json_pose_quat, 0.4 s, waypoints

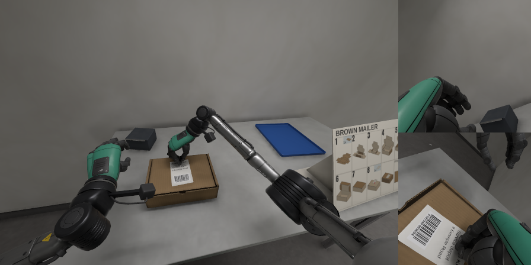R 538 -15 894, 0 0 -100, -8 100 0, 0, tips 13 46 122, 22 50 125, 3 49 124, -12 51 122, -28 88 110. L 500 151 995, 79 -1 -61, -61 -17 -78, 23, tips 14 -28 124, 21 -66 126, 4 -66 125, -12 -66 121, -27 -68 109. Base. Head -10 26. Camera 155 -16 1294, 81 -16 -56, -17 -98 3
{"right": {"position": [0.538, -0.015, 0.894], "rotation": [0.001, -0.042, 0.999, 0.002], "gripper": 0.000, "thumb": [0.013, 0.046, 0.122], "index": [0.022, 0.050, 0.125], "middle": [0.003, 0.049, 0.124], "ring": [-0.012, 0.051, 0.122], "little": [-0.028, 0.088, 0.110]}, "left": {"position": [0.500, 0.151, 0.995], "rotation": [0.280, -0.687, 0.579, -0.338], "gripper": 0.023, "thumb": [0.014, -0.028, 0.124], "index": [0.021, -0.066, 0.126], "middle": [0.004, -0.066, 0.125], "ring": [-0.012, -0.066, 0.121], "little": [-0.027, -0.068, 0.109]}, "base": [0.000, 0.000, 0.000], "head": [-0.176, 0.453]}

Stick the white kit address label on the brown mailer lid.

{"right": {"position": [0.538, -0.016, 0.912], "rotation": [-0.001, -0.042, 0.999, 0.001], "thumb": [0.019, 0.069, 0.110], "index": [0.019, 0.035, 0.118], "middle": [0.004, 0.043, 0.121], "little": [-0.027, 0.089, 0.110]}, "left": {"position": [0.501, 0.151, 0.994], "rotation": [0.281, -0.687, 0.578, -0.338], "thumb": [0.015, -0.028, 0.125], "ring": [-0.012, -0.066, 0.122]}}
